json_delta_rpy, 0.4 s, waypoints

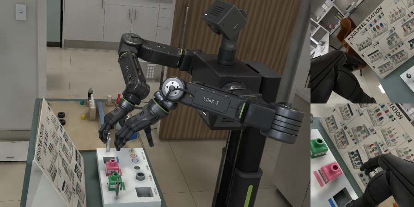R 466 53 151, -2 -1 -100, 93 35 -3, 69, tips 12 -1 105, 20 79 106, 5 80 105, -8 34 55, -18 33 50. L 453 344 290, 0 0 -100, -100 0 0, 81, tips 13 10 103, 18 -89 104, 3 -90 105, -11 -90 102, -24 -88 86. Base. Camera 676 1289 836, -25 -89 -39, -97 23 11

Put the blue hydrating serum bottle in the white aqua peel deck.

{"right": {"position": {"x": -26.3, "y": -84.4, "z": 10.7}, "rotation": {"roll": 0.4, "pitch": -0.1, "yaw": 27.7}, "thumb": {"thumb_x": 0.1, "thumb_y": 0.1, "thumb_z": 0.0}, "index": {"index_x": 0.0, "index_y": 0.2, "index_z": 0.0}, "middle": {"middle_x": -0.1, "middle_y": 0.7, "middle_z": -0.3}, "ring": {"ring_x": -0.1, "ring_y": -0.1, "ring_z": 0.3}, "little": {"little_x": -0.1, "little_y": 0.1, "little_z": 0.6}}, "left": {"position": {"x": -0.1, "y": 0.1, "z": 0.0}, "rotation": {"roll": 0.1, "pitch": -0.1, "yaw": 0.0}}, "base": {"forward": 0.0, "left": 0.2, "turn_left": 0.0}}
